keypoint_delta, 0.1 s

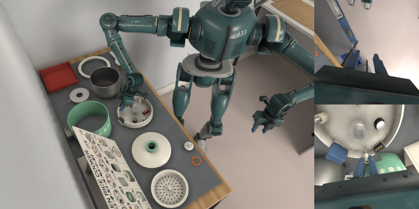R -138 963 711, -37 93 -7, 19 0 -98, 13. L 520 903 556, 0 100 0, 100 0 -7, 40. Base. Camera 1046, 4 79 61, 100 -5 0

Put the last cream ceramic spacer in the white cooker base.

R501503499502499489498499514 L500500500500500500500500500 B500500500
